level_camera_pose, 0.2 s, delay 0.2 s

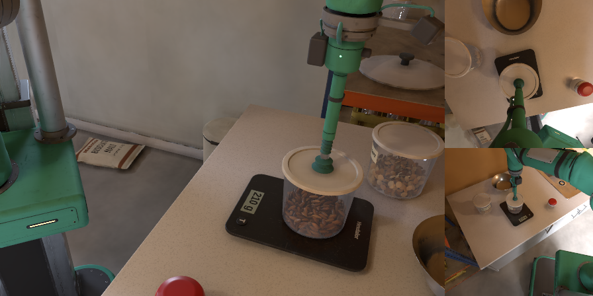R 159 361 507, 0 100 0, -46 0 -89, 0. Camera 480, 1 54 84, 100 -2 0
R540590377500600500454500411000

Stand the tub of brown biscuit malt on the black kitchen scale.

R540591377500600500454500411040
